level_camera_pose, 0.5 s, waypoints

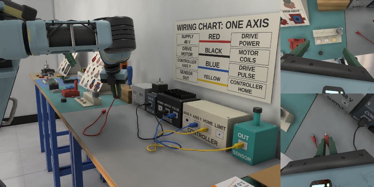R -105 256 1128, 9 94 34, 97 0 -25, 12. L -358 137 1365, 41 91 8, 18 0 -98, 110. Base. Camera 350, 0 22 98, 100 0 0
R474564532509594534597500475012 L411534591541591508518500402110 B500500500

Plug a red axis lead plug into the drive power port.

R485557521519594528583500444000
